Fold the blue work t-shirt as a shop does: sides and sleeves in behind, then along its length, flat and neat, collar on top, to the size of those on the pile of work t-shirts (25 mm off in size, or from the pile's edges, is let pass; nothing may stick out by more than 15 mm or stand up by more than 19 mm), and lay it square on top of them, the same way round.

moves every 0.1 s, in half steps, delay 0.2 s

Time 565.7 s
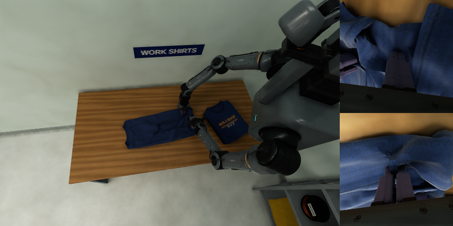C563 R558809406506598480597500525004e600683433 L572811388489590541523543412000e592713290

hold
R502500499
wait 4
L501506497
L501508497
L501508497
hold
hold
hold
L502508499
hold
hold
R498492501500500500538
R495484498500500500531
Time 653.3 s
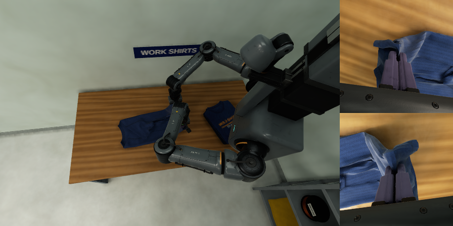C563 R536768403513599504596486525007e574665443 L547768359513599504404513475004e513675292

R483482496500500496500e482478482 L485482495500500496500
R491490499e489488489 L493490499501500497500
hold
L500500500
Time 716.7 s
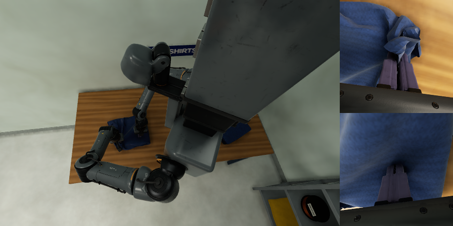C563 R468809353486598486595517525002e501694418 L433799338498599510403500475007e433680275

R500506500
hold
R500504500
R500504500
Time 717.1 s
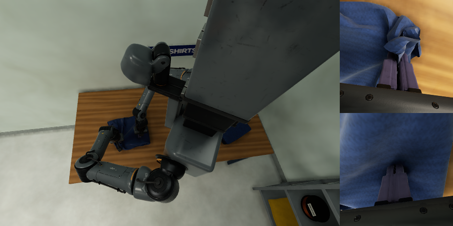C563 R468810353486598486595517525002e501695417 L433799338498599510403501475007e433680275

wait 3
R499504498
R499506498
hold
hold
R499506498
hold
hold
R499506498
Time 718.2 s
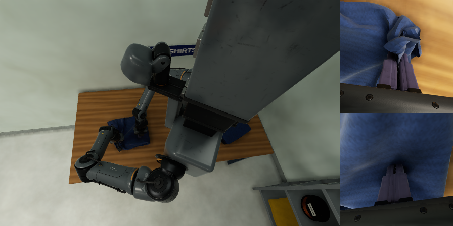C563 R468810353486598486595517525002e501695417 L433799338498599510403501475007e433680275

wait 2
L499498498
L495494498
L492492497
L492492497
L492494497
L490492497
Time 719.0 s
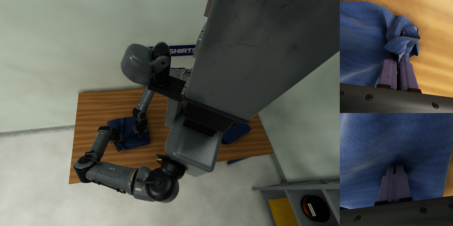C563 R468810353486598486595517525002e501695417 L431797337498599510403501475007e433679274

L490492496
L491492495
L491492495501500502500
L490492497
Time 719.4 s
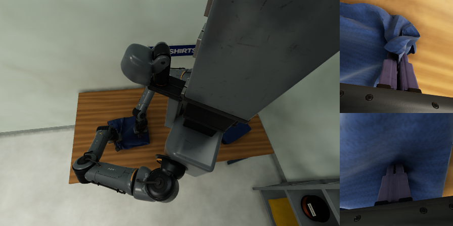C563 R468810352486598486595517525002e501695417 L430796337498599510403501475007e432678273

L490492497
R502508499 L490492496
L490492496
R502506499 L490492496
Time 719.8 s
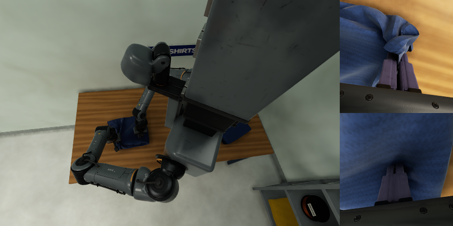C563 R468810352486598486595517524002e501695417 L428794336498599511403500475008e431677272

L490492496
L502502499
hold
hold
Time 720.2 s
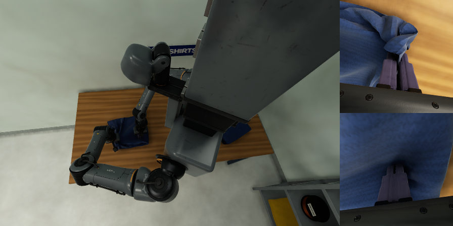C563 R468810352486598486595518524002e501695417 L427793336498599511403500475008e431677272

hold
hold
hold
hold
R504508500
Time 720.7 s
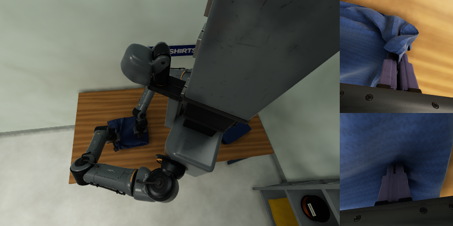C563 R468810352486598486595518524002e501695417 L428794336498599511403500475008e431677272

L497502499
L497506499
L499508498
R504510500 L499510498
L499510498
R504508500 L499512498
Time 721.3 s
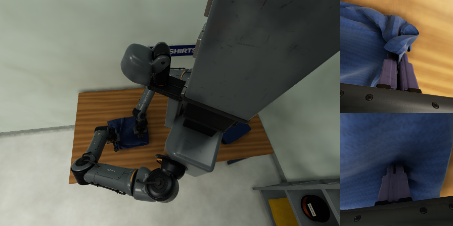C563 R468810352486598486595518524002e501695417 L428795336498599511403500475008e432678272

L498512496498500501500
L499510498
L499508498498500501507
hold
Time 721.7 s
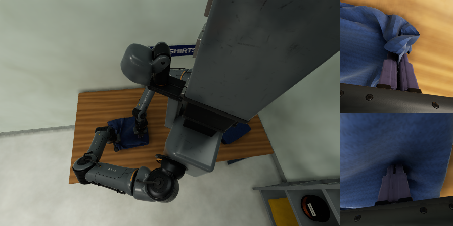C563 R468810352486598486595518524002e501695417 L427798336498599510403500475008e433679273

hold
hold
L502500499500500500513
hold
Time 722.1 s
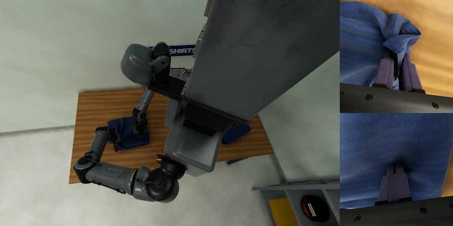C563 R468810352486598486595517524002e501695417 L427798336497600510403500475015e433680274

hold
hold
hold
hold
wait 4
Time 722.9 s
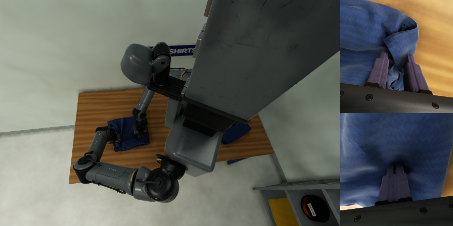C563 R468810352486598486595517525002e501695417 L427798336497599510403500475028e433680273

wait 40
L502500499500500500511
hold
hold
hold
hold
hold
hold
hold
L501498497
L501492497
L502486495500500500504
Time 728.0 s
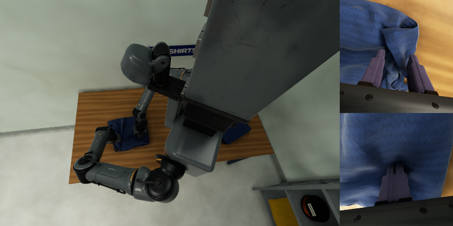C563 R468810352486598486595517525002e501695417 L427798336497599510403500475039e433680273

L503480492
L503478490
L501476493
L503474492
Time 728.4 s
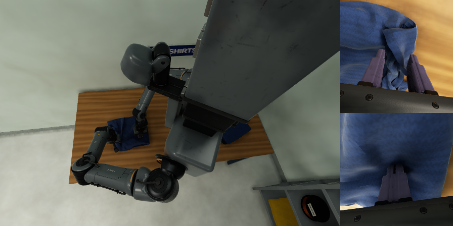C563 R468810352486598486595517525002e501695417 L428794335497599510403500475039e431677271

L503476492
L503478492
L503482492e494482496
L502488495
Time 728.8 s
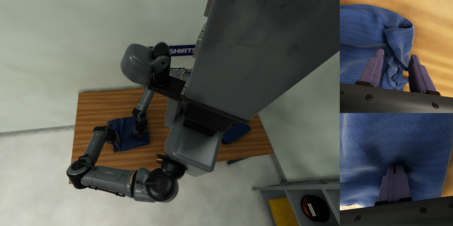C563 R468810352486598486595517525002e501695417 L428789333497599510403500475043e430674267

L502494499
L502498499
hold
hold
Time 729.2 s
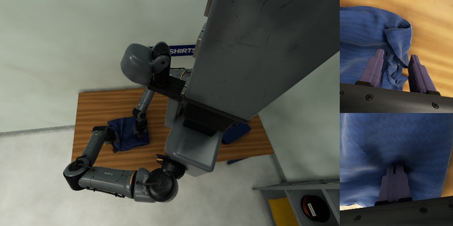C563 R468810352486598486595517525002e501695417 L428786333497599510403500475043e429672267

L500502494
L497504486
L494504481
L494506479
L493506477
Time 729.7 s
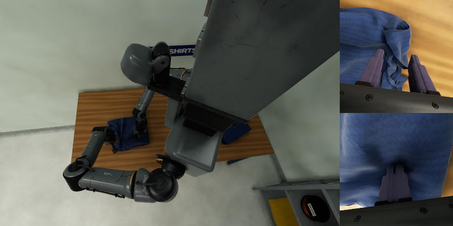C563 R468810352486598486595517525002e501695417 L428787331497599510403500475043e429672265

L492506475
L492506475
L494506479
L494504481502502499500
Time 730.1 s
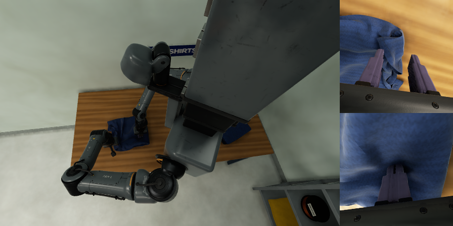C563 R468810352486598486595517525002e501695417 L426788326497599510403500475043e429672261

L495504483
L498502490500500500500
hold
hold
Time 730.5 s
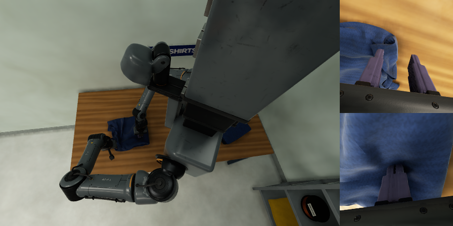C563 R468810352486598486595517525002e501695417 L424789322498599510403500475043e428672258

L496500512
L493502525
L490502532
L488502533
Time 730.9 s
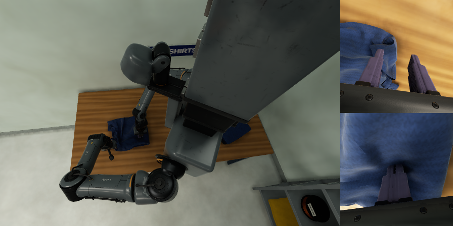C563 R468810352486598486595517525002e501695417 L423789324497599510403500475043e429672260

L488502535
L489504537e505502539
L488504535
L489504531
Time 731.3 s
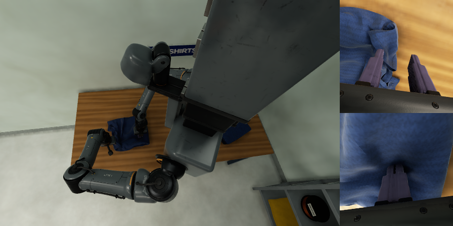C563 R468810352486598486595517525002e501695417 L421789331498599510403500475043e430673268

L492506523
L493508520
L496508512500498500500
L498510505
